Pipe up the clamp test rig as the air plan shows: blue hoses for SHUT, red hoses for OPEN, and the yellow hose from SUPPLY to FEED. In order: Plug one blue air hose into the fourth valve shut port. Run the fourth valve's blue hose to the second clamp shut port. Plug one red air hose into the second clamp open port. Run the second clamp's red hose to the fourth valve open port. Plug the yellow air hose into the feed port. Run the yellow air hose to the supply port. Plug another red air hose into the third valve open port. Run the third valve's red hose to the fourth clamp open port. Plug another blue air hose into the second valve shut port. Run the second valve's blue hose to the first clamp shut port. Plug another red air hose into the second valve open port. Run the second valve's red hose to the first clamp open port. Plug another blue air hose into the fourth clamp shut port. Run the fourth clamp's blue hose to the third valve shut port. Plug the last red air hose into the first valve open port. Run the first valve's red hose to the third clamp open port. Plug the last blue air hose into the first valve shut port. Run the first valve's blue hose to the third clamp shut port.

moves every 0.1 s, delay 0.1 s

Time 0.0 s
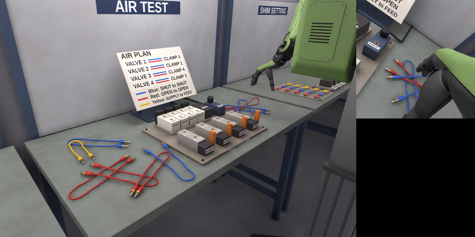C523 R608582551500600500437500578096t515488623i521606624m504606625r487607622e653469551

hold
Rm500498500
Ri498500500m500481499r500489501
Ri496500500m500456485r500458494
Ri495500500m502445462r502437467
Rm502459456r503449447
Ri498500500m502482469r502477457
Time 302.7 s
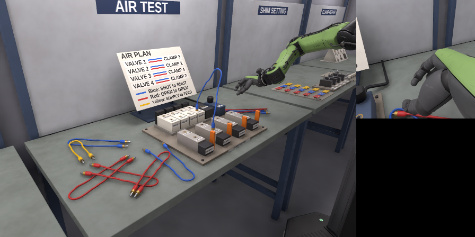C523 R583596569436576512496481598012t520524625i521569626m506533591r483645597e662539588

R500527500e502525500
R500525499e501524500
R500519499e499521500
R500511499
hold
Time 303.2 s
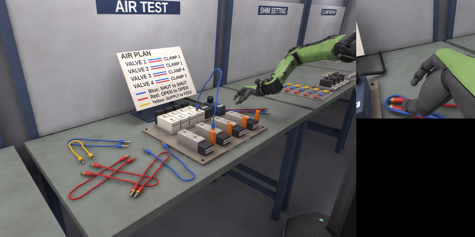C523 R583609570436576512496481598012t520524625i521569626m506533591r483646597e662552588

hold
hold
hold
Ri501496500
Rt500504500
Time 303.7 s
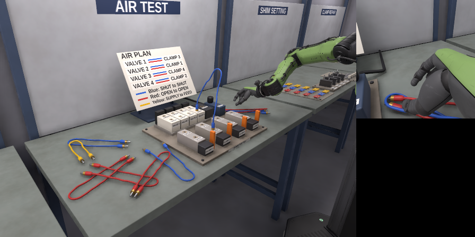C523 R583610569436576511495481598012t520524625i521569626m506533591r483646597e662553588

hold
hold
hold
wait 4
R499498499
R499493499e499494500
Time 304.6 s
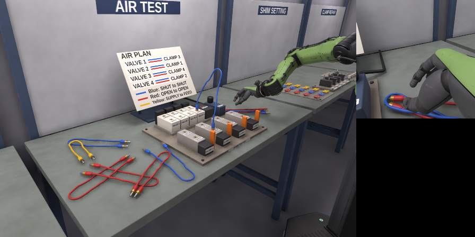C523 R583610569436576512495481598007t520528625i522565626m506533591r483646597e662553588

R500488500e499487500
R501487500e500486500
R501493500
hold
R499500500
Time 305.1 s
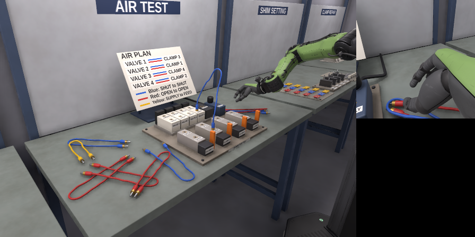C523 R583605569436576512496481598007t520528625i522565626m506533591r483646597e662548588

hold
hold
R501501498498501500500
R500503496497502500500
R499505494496503499500
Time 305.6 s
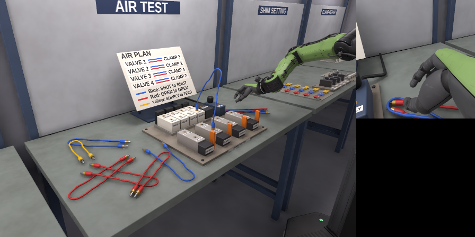C523 R583606569436576512497482598007t520528625i522565626m506533591r483646597e662550588

R499506492495503499500
R498508490494502499500
R497509489495502498500
R496510489495501497500
R496511489495500497500
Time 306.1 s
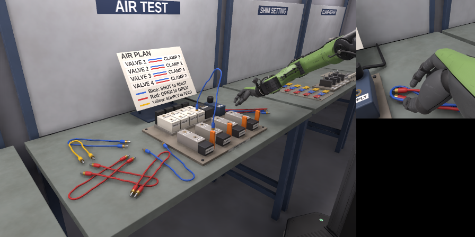C523 R582610564439579507501492600007t520528625i522565626m506533591r483646596e667565582

R497512490496500496500
R498512491497499496500
R498512493498499496500
R498513496498499495500
R498514499499499496500
